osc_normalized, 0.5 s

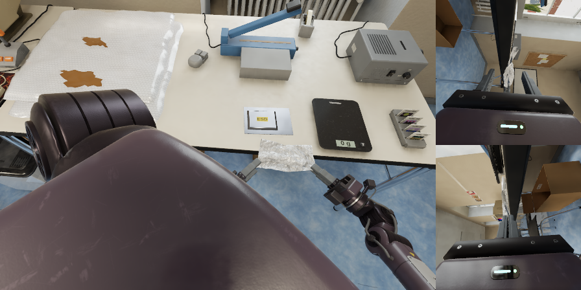R 499 55 742, -4 100 0, 0 0 -100, 2. L 357 182 739, 100 5 -2, 2 0 100, 60. Camera 96 51 1356, 32 38 -87, 77 -64 0

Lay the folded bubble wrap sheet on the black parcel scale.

[0.001, -0.002, -0.001, 0.000, 0.000, 0.000, 1.00, 0.173, 0.054, 0.009, -0.001, 0.001, 0.339, -0.08]
